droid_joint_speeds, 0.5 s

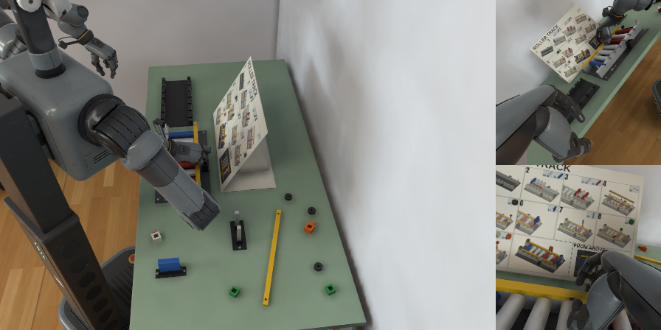R joints 15 36 -80 114 -28 -98 146, 408 -74 830, 45 19 -87, 57 -81 11, 10, tips 17 28 108, 26 65 109, 6 43 71, -13 41 64. L joints 47 113 -74 114 146 -41 -79, 408 417 953, 1 -1 -100, -50 86 -1, 14, tips 17 -25 124, 25 -67 125, 6 -44 75, -13 -41 66. Torso joints 714. Base. Camera -292 -928 1932, 52 46 -72, 67 -74 1

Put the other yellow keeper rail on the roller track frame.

[-0.07, 0.31, 0.15, 0.46, 0.13, -0.16, -0.17, 0.87, 0.000, -0.005, 0.000, 0.000, 0.002, 0.000, 0.000, 0.000, 0.002, 0.001, 0.000, 0.005, 0.00, 0.00, 0.00, 0.01, 0.00, 0.00, 0.00, 0.85, 0.000, 0.000, 0.000, 0.000, 0.000, 0.000, 0.000, 0.000, 0.000, 0.000, 0.000, 0.000, 0.000, 0.000, 0.000, 0.000]
